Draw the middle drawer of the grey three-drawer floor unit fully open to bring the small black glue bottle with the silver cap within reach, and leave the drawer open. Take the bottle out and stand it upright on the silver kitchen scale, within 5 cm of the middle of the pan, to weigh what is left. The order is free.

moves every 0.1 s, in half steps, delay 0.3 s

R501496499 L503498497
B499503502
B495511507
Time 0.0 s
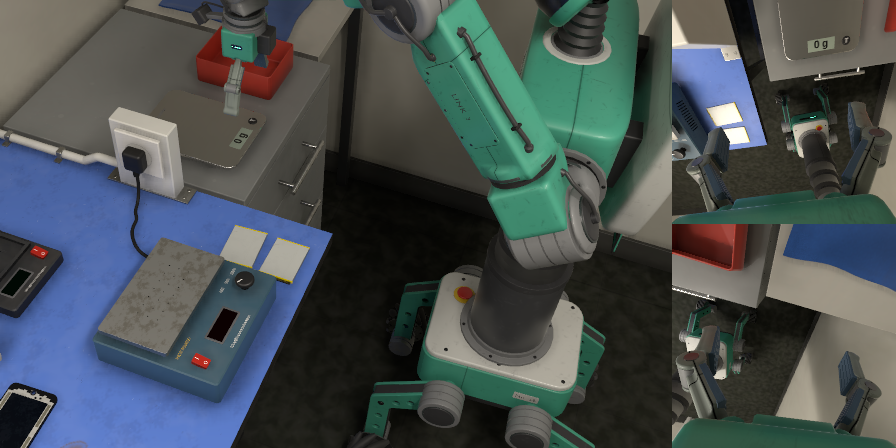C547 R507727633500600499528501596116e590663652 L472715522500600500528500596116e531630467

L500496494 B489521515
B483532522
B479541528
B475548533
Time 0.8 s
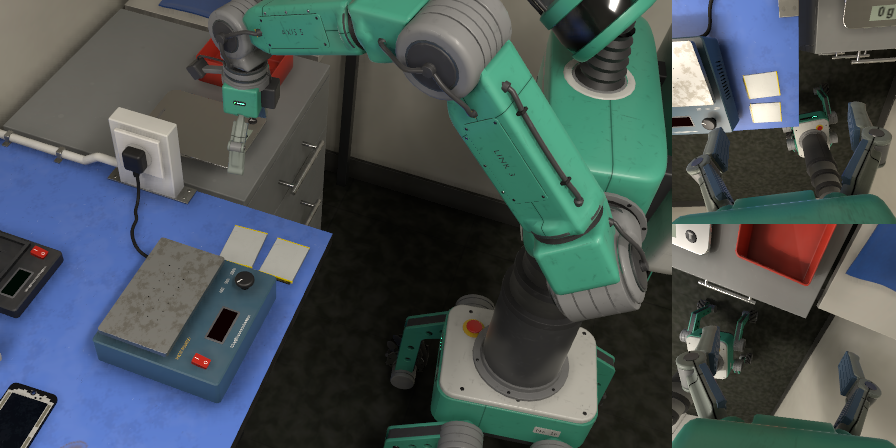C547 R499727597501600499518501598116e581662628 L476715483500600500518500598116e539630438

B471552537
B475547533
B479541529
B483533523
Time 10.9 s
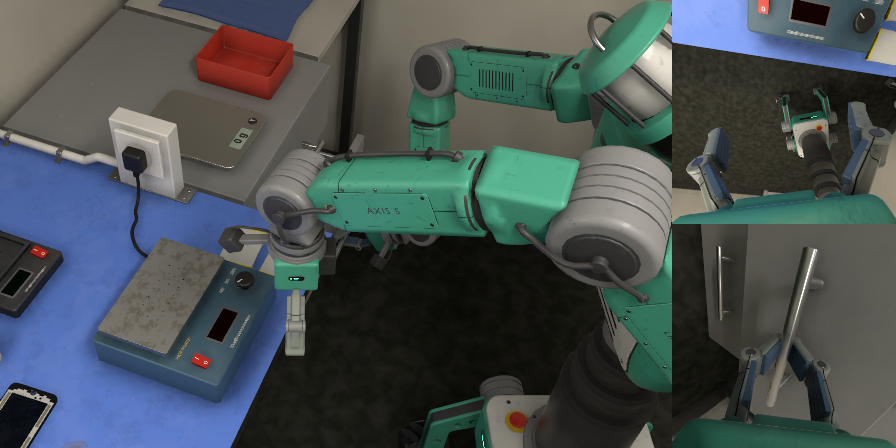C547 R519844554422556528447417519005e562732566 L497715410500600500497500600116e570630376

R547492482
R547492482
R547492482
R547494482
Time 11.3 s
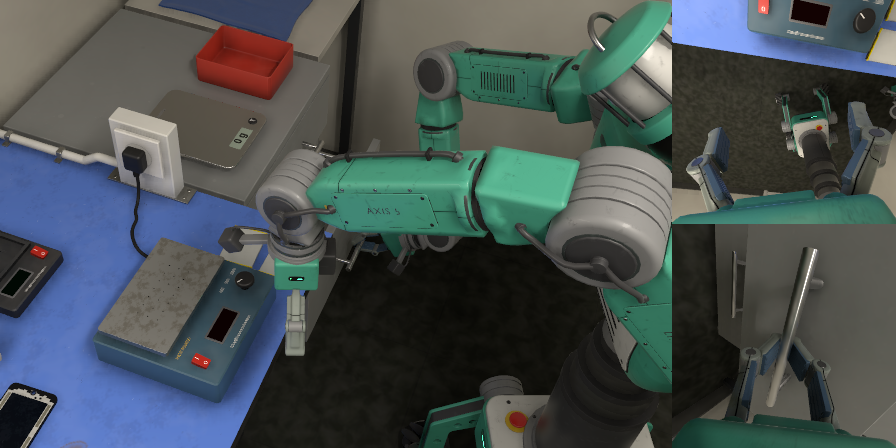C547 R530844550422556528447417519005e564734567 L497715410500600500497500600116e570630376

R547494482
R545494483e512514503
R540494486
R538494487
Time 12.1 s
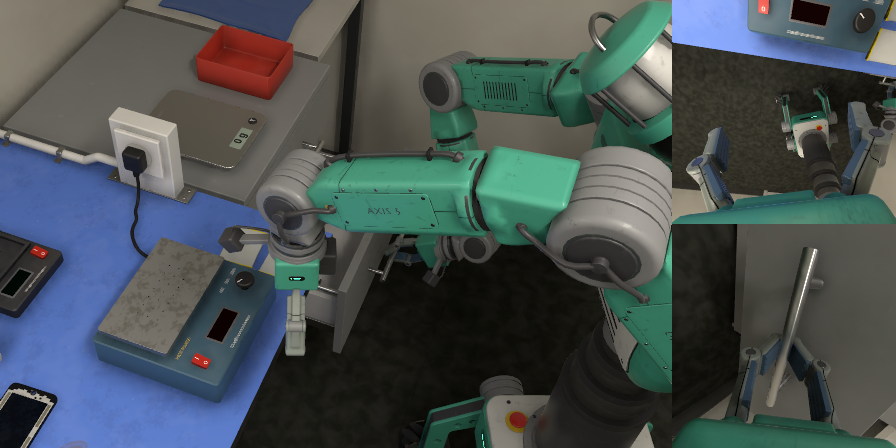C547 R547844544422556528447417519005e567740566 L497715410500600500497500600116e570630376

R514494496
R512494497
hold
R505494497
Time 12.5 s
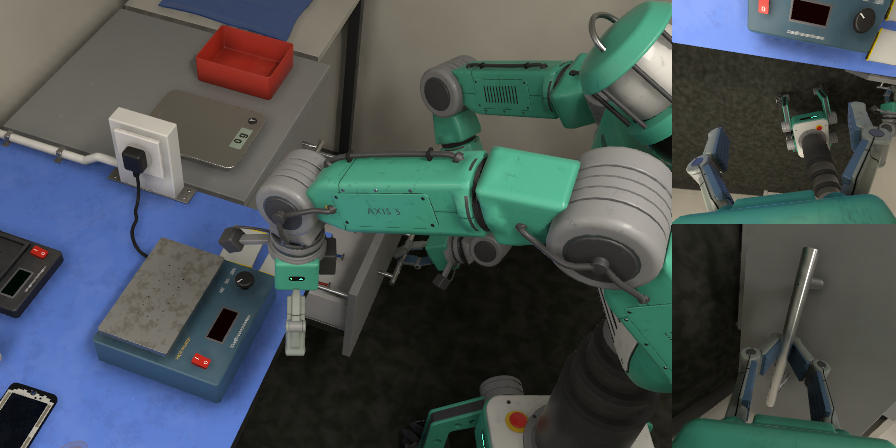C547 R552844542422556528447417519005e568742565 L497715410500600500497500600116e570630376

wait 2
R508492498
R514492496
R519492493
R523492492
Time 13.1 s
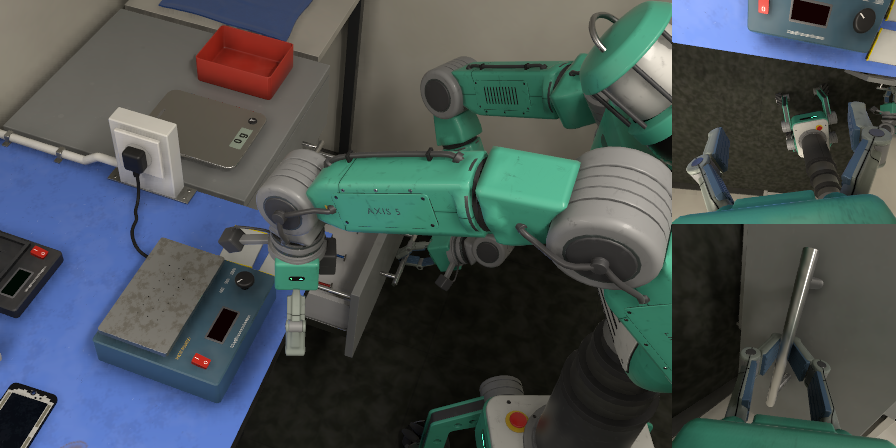C547 R553844542422556528447417519005e568742565 L497715410500600500497500600116e570631376

R527492492
R529492491
R531492490e511510504
R531492490
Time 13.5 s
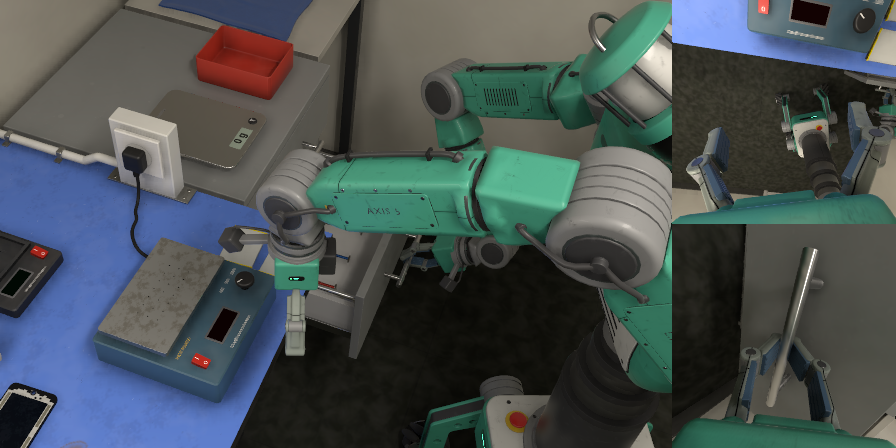C547 R555844541422556528447417519005e569743565 L497715410500600500497500600116e570631376

R531492490
R531492490
R527492492
R523492493
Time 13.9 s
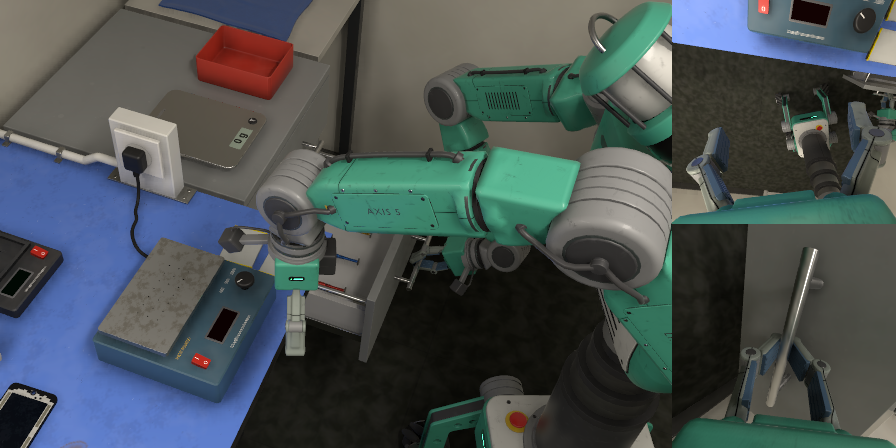C547 R561844539422556528447417519005e571746565 L497715410500600500497500600116e570631376

R520492495
R515492495
R510492498
hold
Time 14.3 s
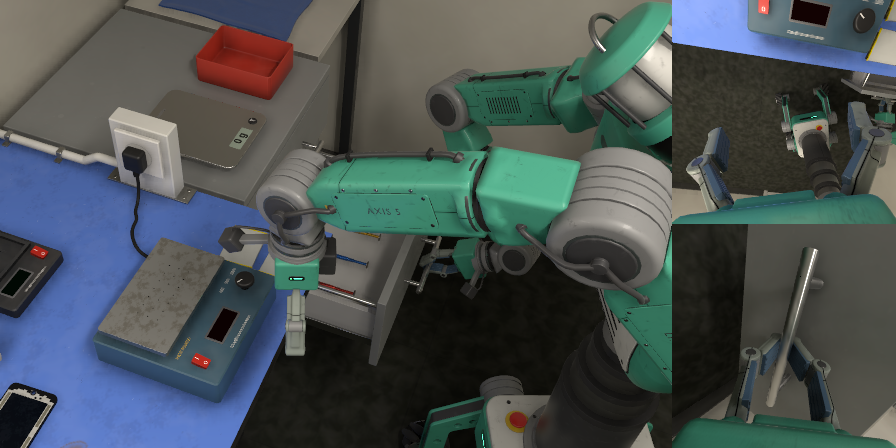C547 R566844537422556528447417519005e572749563 L497715410500600500497500600116e570631376

hold
R510492498
R515492495
R522492494
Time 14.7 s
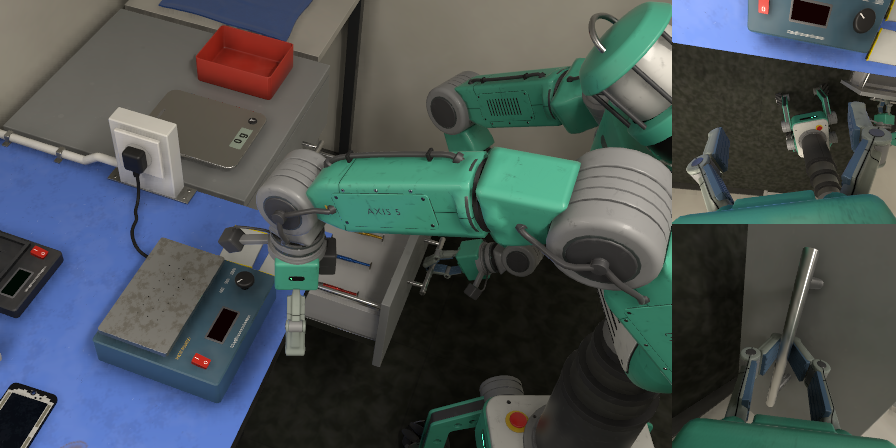C547 R567844537422556528447417519005e572749563 L497715410500600500497500600116e570631376

R523492493
R522492494
R517492494
R512492497
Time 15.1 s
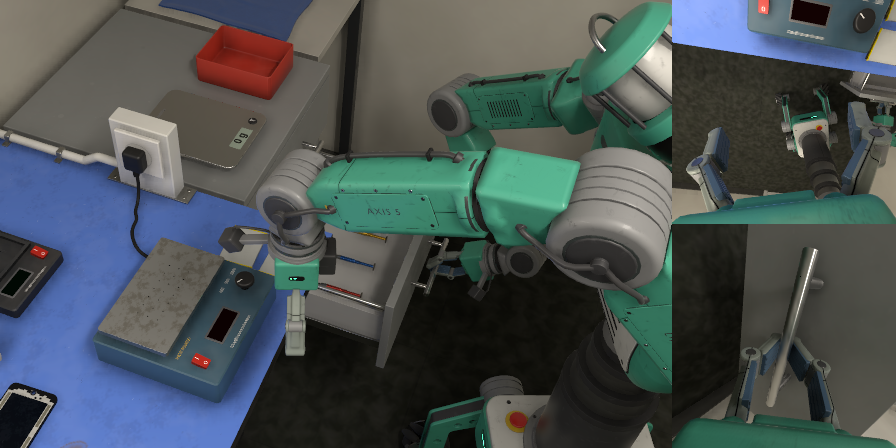C547 R570844536422556528447417519005e572751563 L497715410500600500497500600116e570631376

hold
hold
R510492498
R515492495
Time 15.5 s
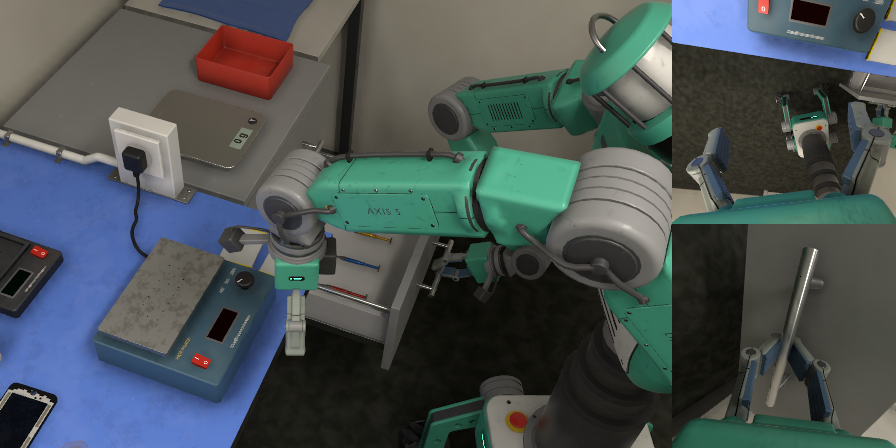C547 R572844535422556528447417519005e573752562 L497715410500600500497500600116e570631376

R521492492e510506502
R523492492
R521492492
R517492494
R512494497
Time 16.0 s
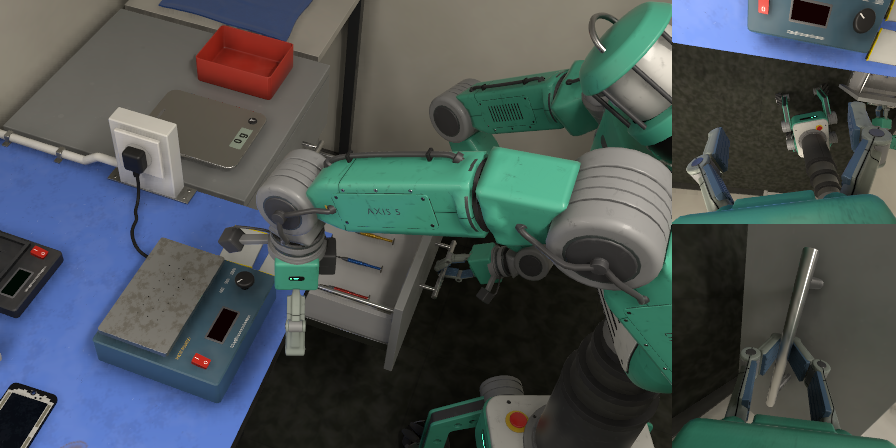C547 R574844534422556528447417519005e574753562 L497715410500600500497500600116e570631376

hold
hold
R510492498
R515492495
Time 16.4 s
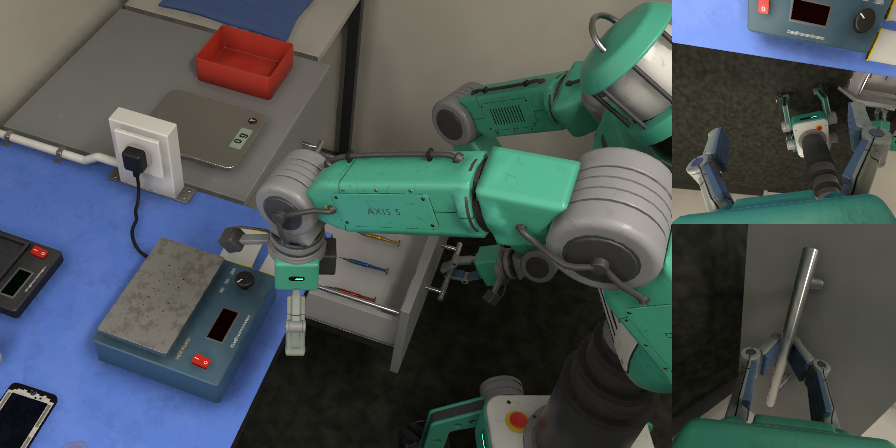C547 R577844533422556528447417519005e575755561 L497715410500600500497500600116e570631376

R521492492
R523494492
R521494492
R517494494
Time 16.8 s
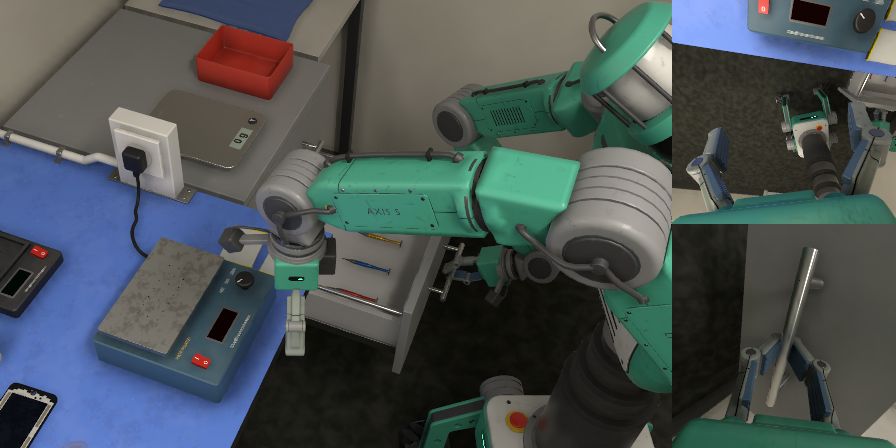C547 R578844533422556528447417519005e576755561 L497715410500600500497500600116e570631376

hold
hold
hold
R512494497
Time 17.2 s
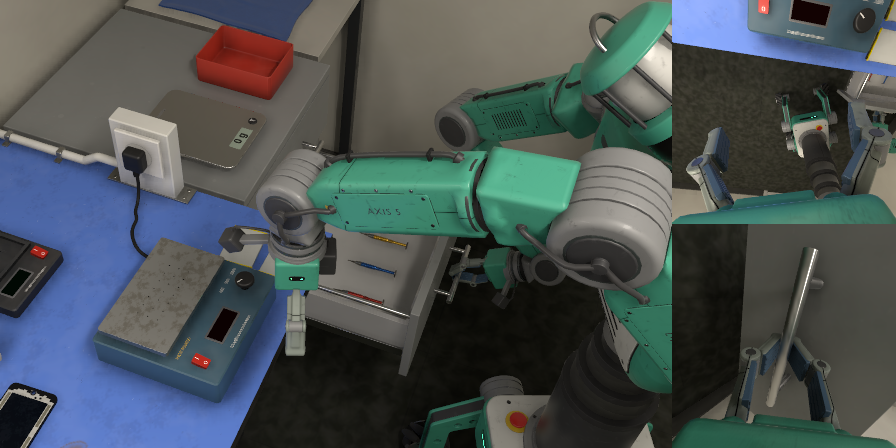C547 R581844531422556528447417519005e577757559 L497715410500600500497500600116e570631376

R517494494
R521494492
R521492492
R519492493
R517492494
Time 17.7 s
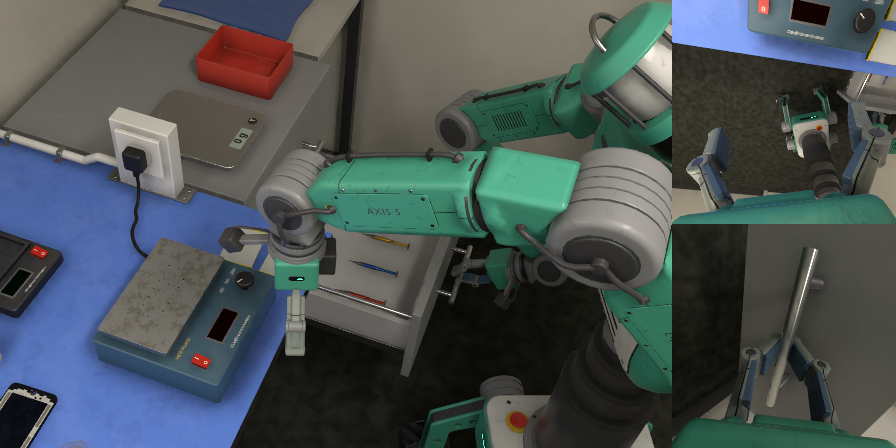C547 R583844531422556528447417519005e577758559 L497715410500600500497500600116e570631376

hold
hold
hold
R510492498
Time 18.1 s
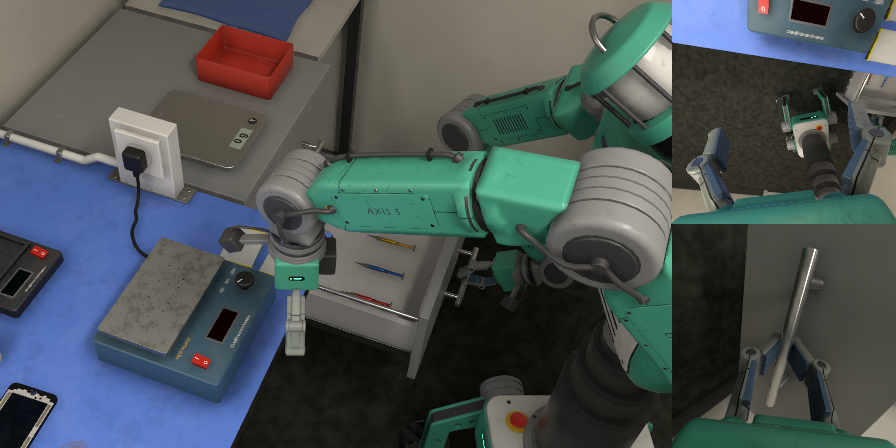C547 R586844530422556528447417519005e578760558 L497715410500600500497500600116e570631376

R515492495
R521492492e512506501
R521492492
R521492492
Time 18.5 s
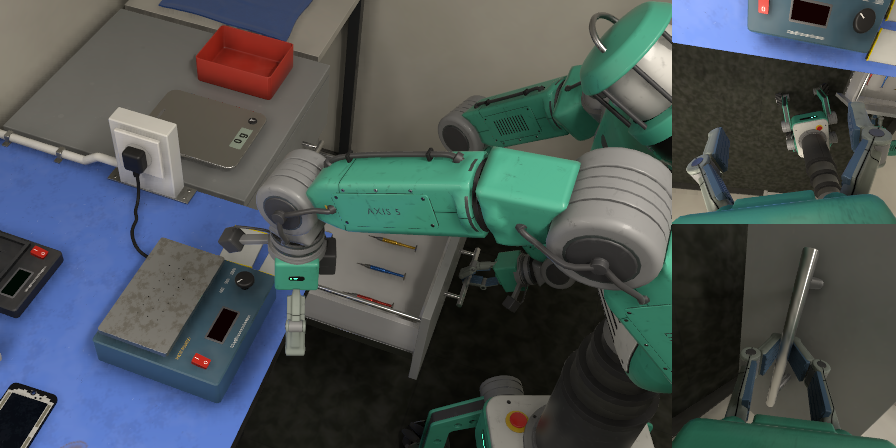C547 R587844530422556528447417519005e579760558 L497715410500600500497500600116e570631376

R519494493
hold
hold
hold
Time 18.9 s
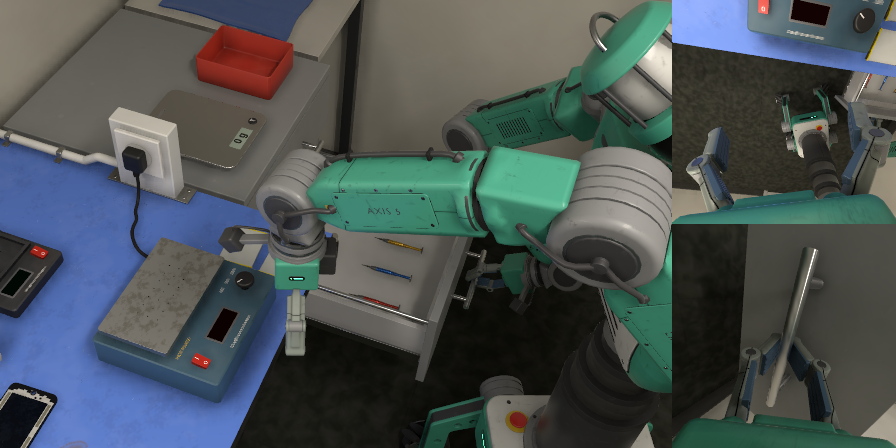C547 R590844528422556528447417519005e581762557 L497715410500600500497500600116e570631376

R512494497
R517494494
R521492492
R521492492
R519492493e512506503
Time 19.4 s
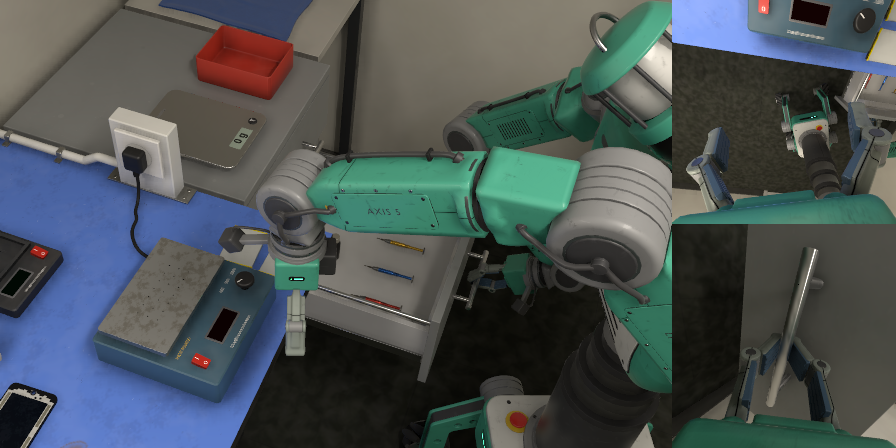C547 R591844528422556528447417519005e581763557 L497715410500600500497500600116e570631376

R517492494e517504508
R514492496e510502507
hold
hold
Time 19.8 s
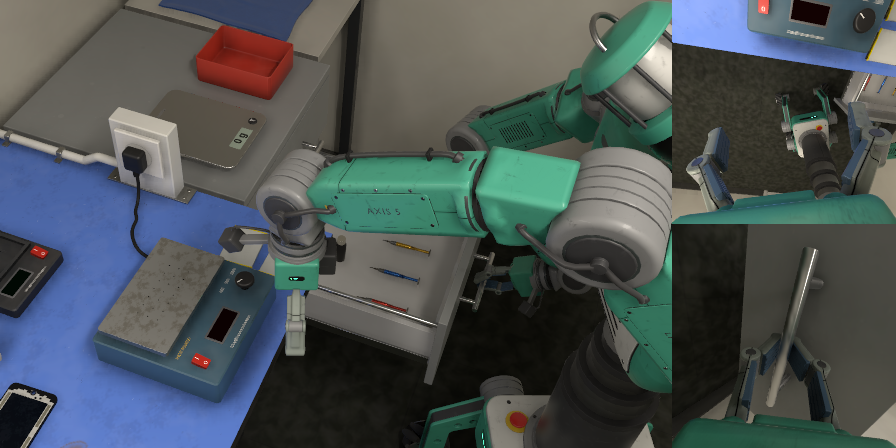C547 R594844527422556528447417519005e584765556 L497715410500600500497500600116e570631376

R504492498
hold
R509492496e508500507
R515492495e518502509
R521492492e523504511
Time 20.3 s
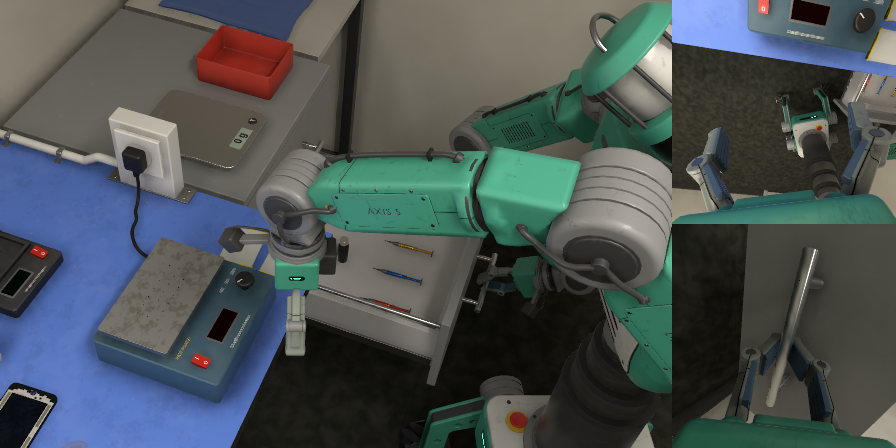C547 R596844526422556528447417519005e585766556 L497715410500600500497500600116e570631376

R523492492e526504512
R526492490e525506510
R531492490e522508505
Re518508500
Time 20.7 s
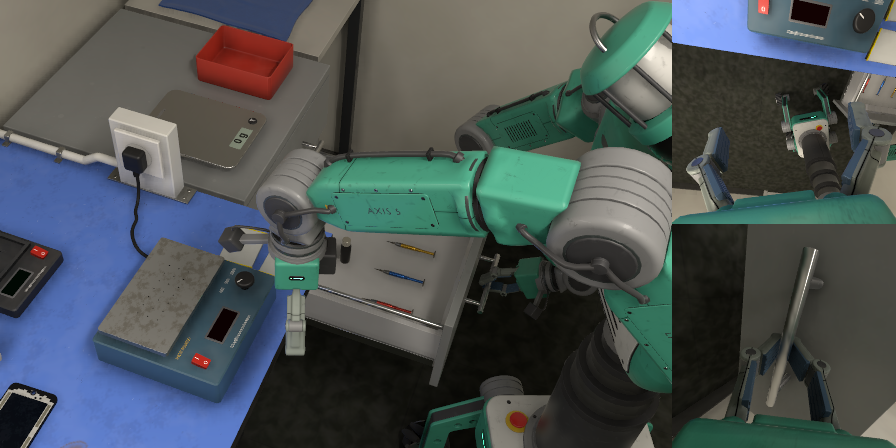C547 R597844526422556529447417519005e588766558 L497715410500600500497500600116e570631376

hold
hold
R519492493501500497532e511500504
R512492497e510494511
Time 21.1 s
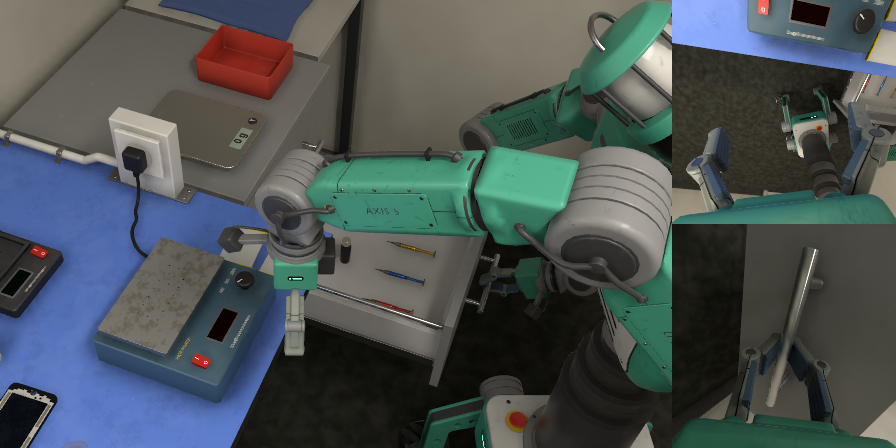C547 R597844526422555529448417519005e591766560 L497716410500600500497500600116e570631376

R510492498e507496510
R505494497500500500500
hold
hold
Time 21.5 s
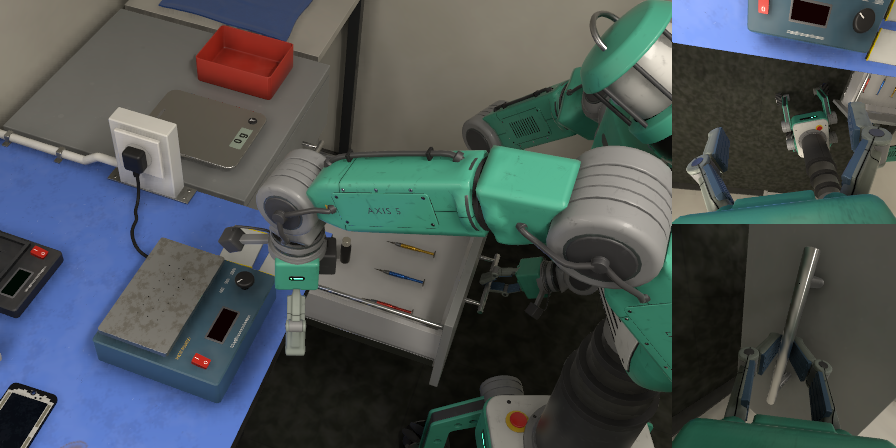C547 R598843526423556529447417518019e592765561 L497715410500600500497500600116e570630376

hold
hold
hold
hold
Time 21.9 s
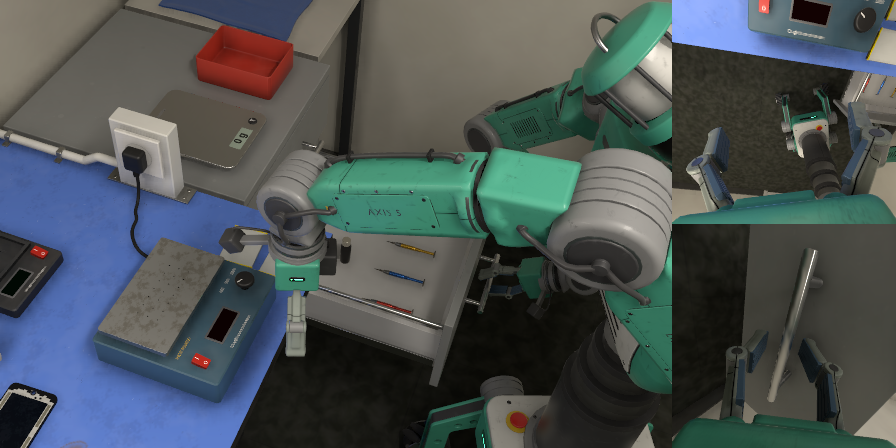C547 R598843525422556529447417519038e593765561 L497715410500600500497500600116e570631376

R500498500
hold
R499498498
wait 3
R515490495497500495500e511494515
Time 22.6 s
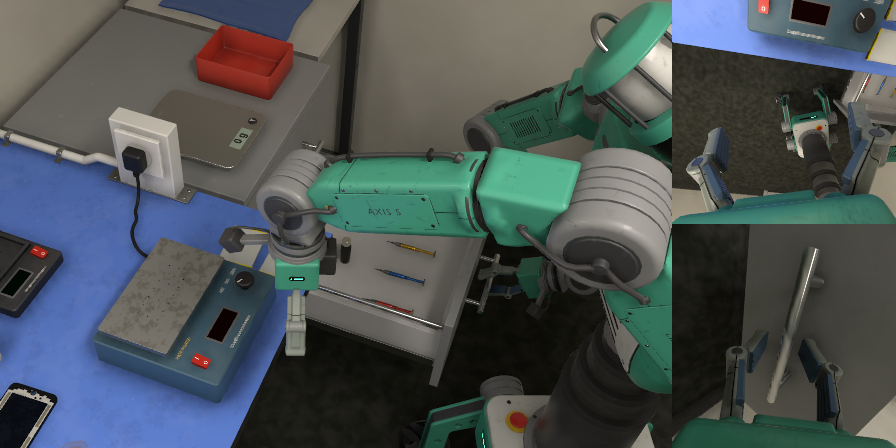C547 R598844526422556529447417519038e592765561 L497715410500600500497500600116e570631376

R528482489497500488500e523488527
R536472488494500483500e534480539
R537462489490500478500e526468545
R531452514486502475500e510444559
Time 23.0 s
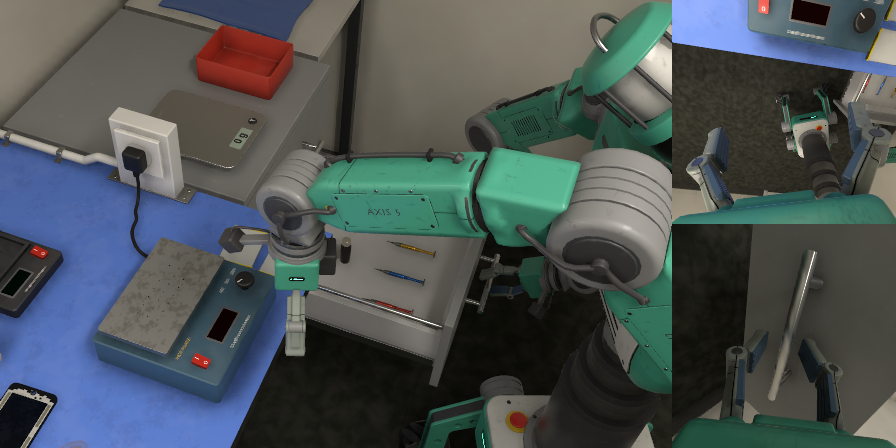C547 R599843525423558528446418519038e593765562 L497715410500600500497500600116e570631376

R520446542485506476500e503416573
R519446560482512480500e514396582
R521450569482514484500e532382582
R524454575482516486500e550370578
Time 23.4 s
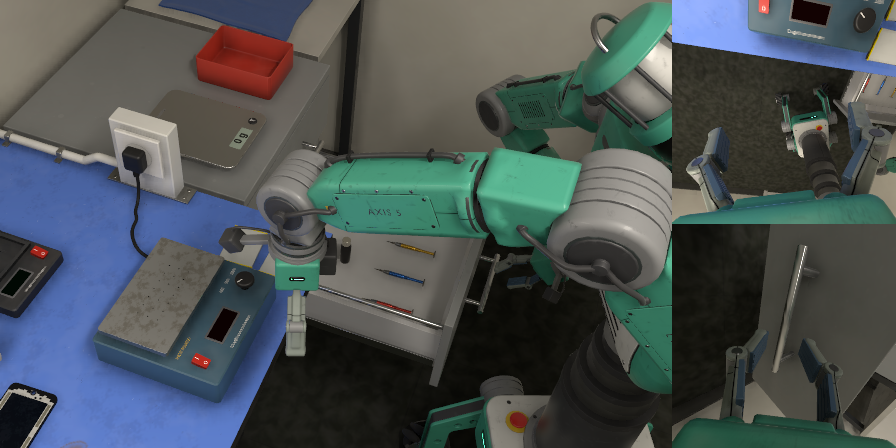C547 R607834526436573524432432527038e598758572 L497715410500600500497500600116e570631376

R527454576483518488500e572362568
R524450570482520491500
R517448565481524493500
R501448550481526498500
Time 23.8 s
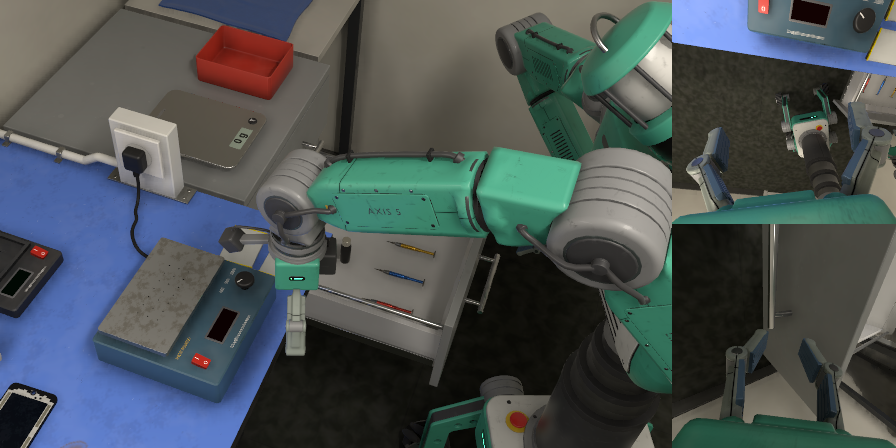C547 R612824541449584520428446543038e605733590 L497715410500600500497500600116e570631376

R482448537483526501500
R458452533486526502500
R438458533486526502500
R425466533486526502500
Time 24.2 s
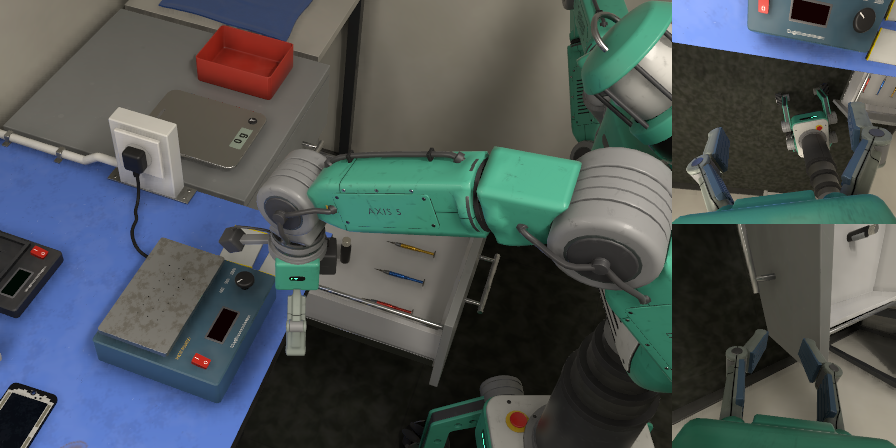C547 R614814553455588517434455560038e629701598 L497715410500600500497500600116e570631376

R421474530486528502504
R425484520484528503500
R429494509485528505507
R429500496487528506500
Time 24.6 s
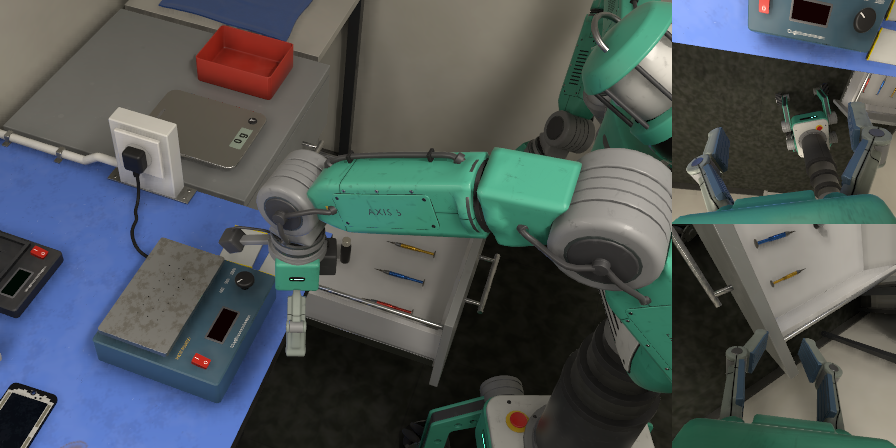C547 R599805561458589516451463579038e644686595 L497715410500600500497500600116e570631376

R428502483488528508504
R428506474488528508500
R427510468488530508504
R425510467488530508500
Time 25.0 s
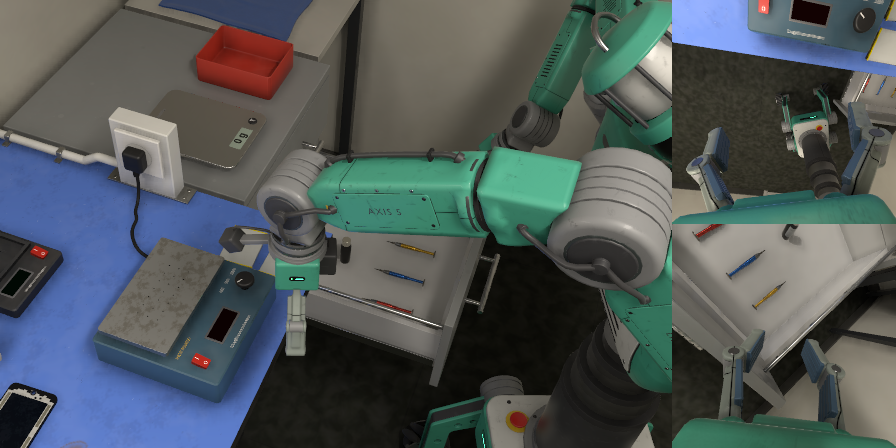C547 R582805562458590514471472591049e641688596 L497715410500600500497500600116e570631376

R422512466488528508503
R421516468486528509500
R423520472486528509500
R426532479488526508500
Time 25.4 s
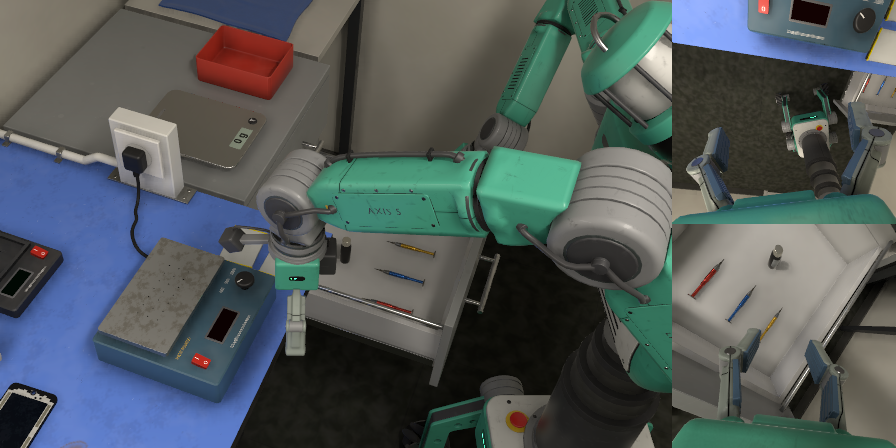C547 R565807555456589515494480598056e628699598 L497715410500600500497500600116e570631376

R429544485490524507500
R434554487489522505500
R439558489489518505500
R447556491492516506500e448548474
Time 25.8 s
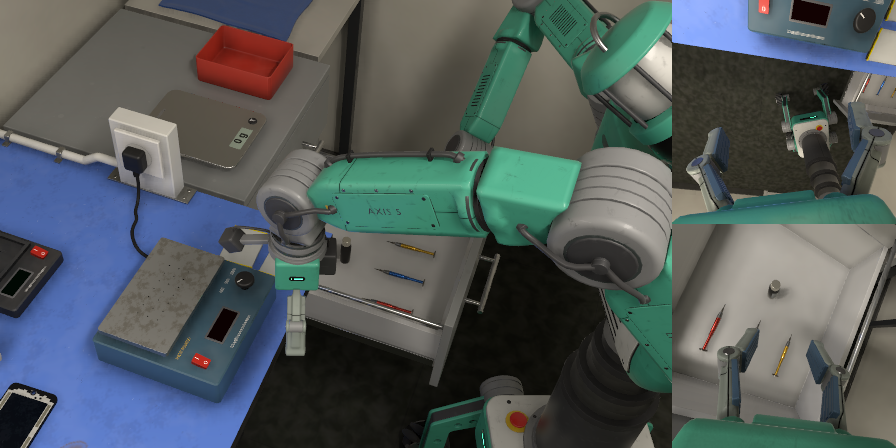C547 R548814550455588516515490598056e610709597 L497715410500600500497500600116e570631376

R456550492494514505500
R469540495495510503500
R476526496496506502500
R488510499
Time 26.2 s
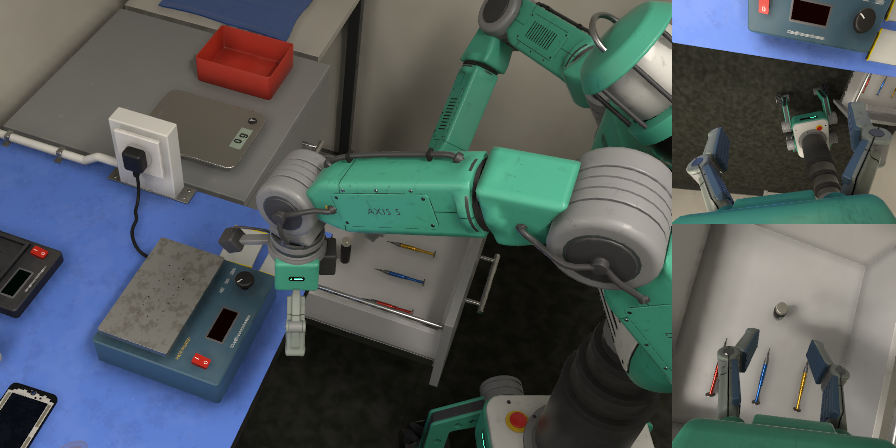C547 R534827548454587516529498596056e595719591 L497715410500600500497500600116e570631376

hold
R502496499
hold
hold
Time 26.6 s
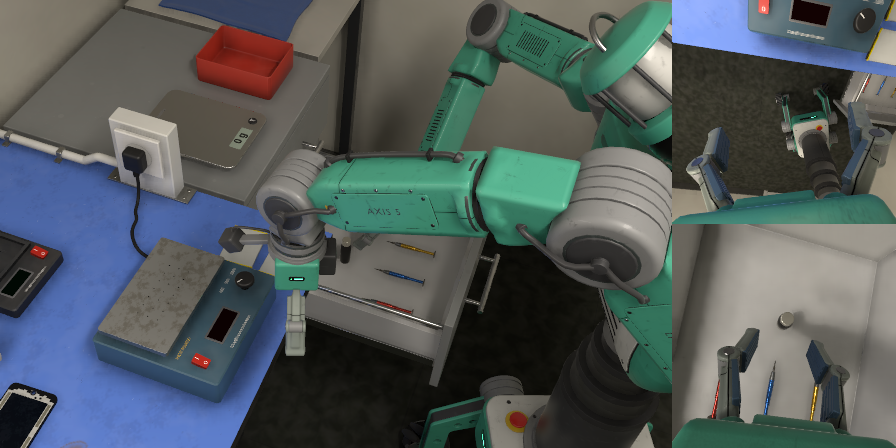C547 R530833548453587516533500594056e590724588 L497715410500600500497500600116e570631376

hold
R504496498
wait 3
R498504501
R493512503500500500495
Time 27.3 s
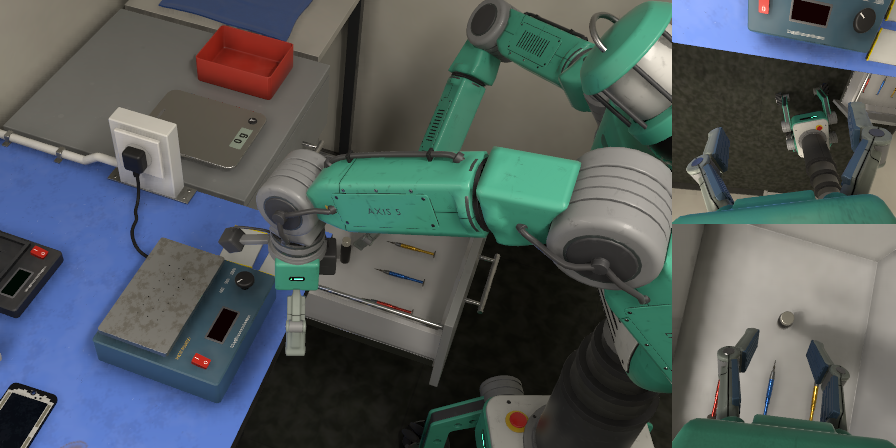C547 R530833548453587516533500595056e590724588 L497715410500600500497500600116e570631376

R488522503
R486530507500502500491
R482534508
R478536510501500502492
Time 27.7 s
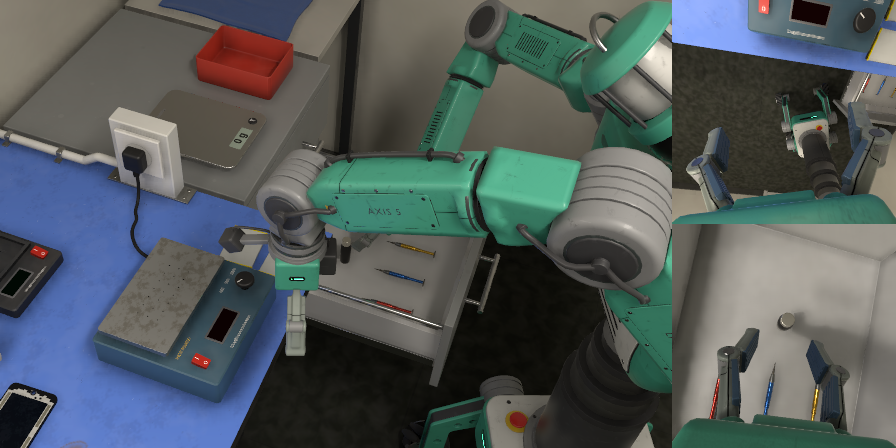C547 R529835548453587516533500595056e589725587 L497715410500600500497500600116e570631376

R480536509
R484532508
R489524505
R492516502e496516491
